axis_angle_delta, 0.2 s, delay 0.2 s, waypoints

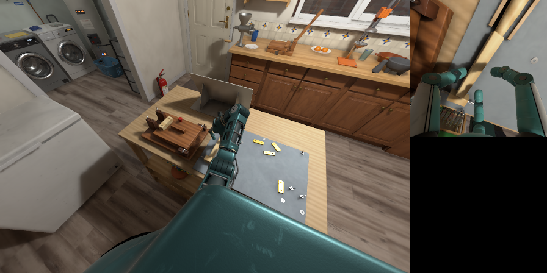R 198 -534 72, 0 0 -100, -100 1 0, 54, tips 0 -35 152, 30 18 152, -30 18 153. Base. Head -64 51. Camera 64 -68 695, 28 -56 -78, -90 -44 0

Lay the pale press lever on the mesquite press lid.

position: -0.1 -0.1 -4.3; rotation: 0.53 -0.14 -0.84 0.4; gripper: 5.4; thumb: 0.0 0.0 0.0; index: 0.0 0.0 0.0; middle: 0.0 0.0 0.0
base: 0.0 0.0 0.0
head: 0.1 0.0
